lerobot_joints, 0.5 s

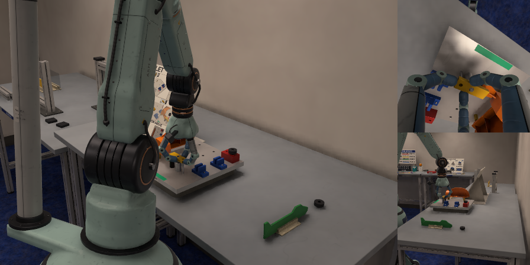R joints -7 4 134 2 31 -60, 313 47 83, 2 4 -100, 42 91 4, 25, tips 0 -21 131, 18 10 132, -18 10 132. Torso joints 255. Base. Camera -623 -450 612, 84 39 -38, 43 -90 1
{"j1.pos": -6.6, "j2.pos": 4.4, "j3.pos": 134.1, "j4.pos": 1.8, "j5.pos": 31.4, "j6.pos": -60.3, "grip.pos": 18, "thumb_x.pos": 0.0, "thumb_y.pos": -21.5, "thumb_z.pos": 131.3, "index_x.pos": 17.6, "index_y.pos": 10.0, "index_z.pos": 131.8, "middle_x.pos": -17.7, "middle_y.pos": 10.0, "middle_z.pos": 131.9, "t1.pos": 255.0, "forward.pos": 0.0, "left.pos": 0.0, "turn_left.pos": 0.0}

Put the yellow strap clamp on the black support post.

{"j1.pos": -6.6, "j2.pos": 5.8, "j3.pos": 134.6, "j4.pos": 1.9, "j5.pos": 29.5, "j6.pos": -60.5, "grip.pos": 7, "thumb_x.pos": 0.0, "thumb_y.pos": -20.0, "thumb_z.pos": 130.6, "index_x.pos": 8.7, "index_y.pos": 8.5, "index_z.pos": 126.9, "middle_x.pos": -9.0, "middle_y.pos": 8.4, "middle_z.pos": 127.2, "t1.pos": 255.0, "forward.pos": 0.0, "left.pos": -0.1, "turn_left.pos": 0.0}
